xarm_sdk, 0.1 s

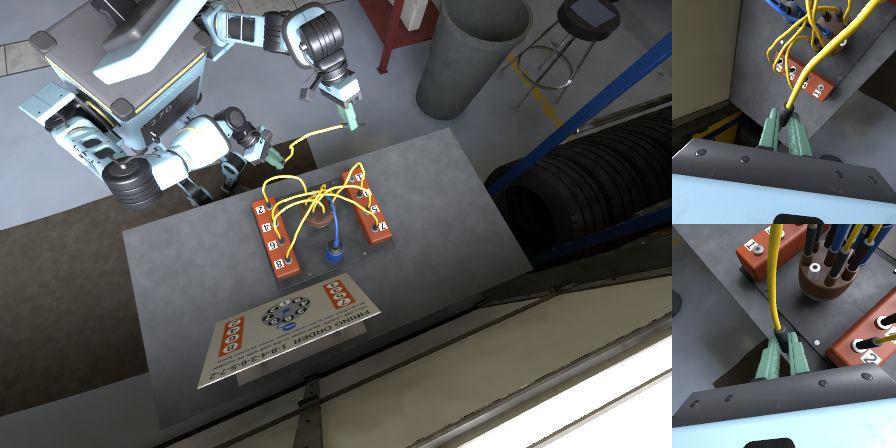R 508 56 146, 60 21 -77, 43 -90 8, 13. L 698 139 417, 46 -4 -89, -83 34 -45, 13. Base. Camera 922 -316 1071, -14 31 -94, 82 56 6
right.set_servo_cartesian([508.4, 55.7, 145.9, 173.8, -39.1, 29.3])
right.set_gripper_position(104)
left.set_servo_cartesian([698.3, 139.5, 416.6, -153.1, 7.1, -108.6])
left.set_gripper_position(104)
base.move(0.0, 0.0, 0.0)

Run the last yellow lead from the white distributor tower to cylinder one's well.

right.set_servo_cartesian([508.0, 55.4, 146.2, 173.9, -39.2, 29.3])
right.set_gripper_position(4)
left.set_servo_cartesian([697.9, 139.2, 416.9, -153.2, 7.2, -108.5])
left.set_gripper_position(0)
base.move(3.6, -0.5, 2.0)
